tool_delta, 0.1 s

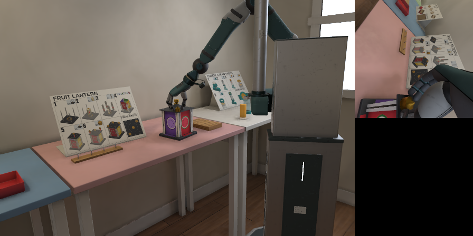R -11 269 1315, -4 96 29, -99 0 -14, 29, tips 15 25 124, 21 69 126, 4 69 125. Base. Camera 437, -1 24 97, 100 4 0

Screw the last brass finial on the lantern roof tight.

R500500500500500500490t500505500i500494500m500495500
